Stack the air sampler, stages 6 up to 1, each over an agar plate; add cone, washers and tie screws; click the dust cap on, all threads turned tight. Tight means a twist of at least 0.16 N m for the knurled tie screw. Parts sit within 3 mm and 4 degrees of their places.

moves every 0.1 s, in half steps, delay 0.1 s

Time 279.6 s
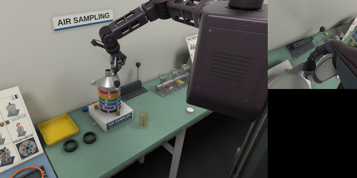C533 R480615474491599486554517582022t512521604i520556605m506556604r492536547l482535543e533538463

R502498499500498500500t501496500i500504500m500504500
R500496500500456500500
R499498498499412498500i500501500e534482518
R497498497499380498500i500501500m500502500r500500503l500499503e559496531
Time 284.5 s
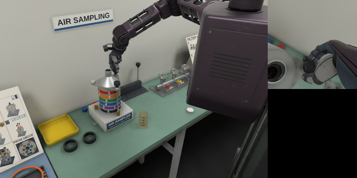C533 R480615474511598485447518583033t512516604i520562605m505562605r492533552l482533547e546536468

R496498493498382501500r500500502
R498498494500394503500l500500501e518496503
R497498497500402503500l500500501
R500498497500404500500l500500501
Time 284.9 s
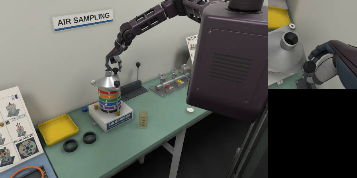C533 R480615473518598496404518522032t512516604i520562605m505562605r492533554l482533549e553536470

R500498494500400500500r500501501
R502500493500400500500t500504500i500496500m500497500e497570497
R502498493498420501500t500505500i500495500m500495500
R505500496500448500500t501500500i500495500
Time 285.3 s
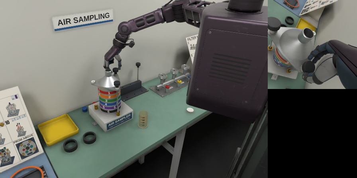C533 R479615473516598507410518459030t513517604i520560605m505560605r492534555l482533550e553543470

R500498497501474502500t500504499i499498499m500499499
Rt501511498i499496499m500497499r499500498l500500499
R500498497t501518495i499493498m500494497l501500498
Rt501514497i499494499m500495499r500500497
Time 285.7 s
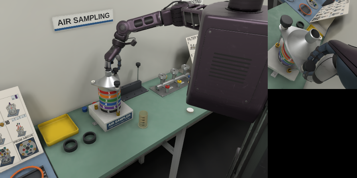C533 R480615473514598510418518445023t513521604i520557605m505557604r492534554l482533549e552547469

Ri499494498l501500498
R499498496500504500500t501513496i499493498m500495498r500500498l500500498
R499498496500512500500t501516496i499491498m500493498r500500498l500500498
R499498498500532500500t502518495i499491498r500500498l500500498
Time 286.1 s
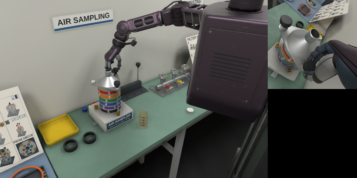C533 R480615473515598509417517446022t513521604i520556605m505556604r492534552l483533547e552547469

R499498498502564499500t502520495i499491498m500492498r500500498
R498498501502590499500t502519495i499492498m500494498r500500498l500501498
R500500500500602500500t502515496i499493498m500495498r500500498
R500500500500606500500t502512497i499495499m500496499r500501498
